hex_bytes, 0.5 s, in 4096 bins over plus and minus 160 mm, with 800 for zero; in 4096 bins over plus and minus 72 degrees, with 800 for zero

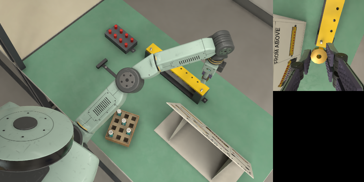R 333 1128 611, -1 100 -2, 52 2 85, 27. Base. Camera 1367, 3 90 43, 100 -3 0

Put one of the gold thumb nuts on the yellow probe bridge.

78683C9138008017BFFF8800800800
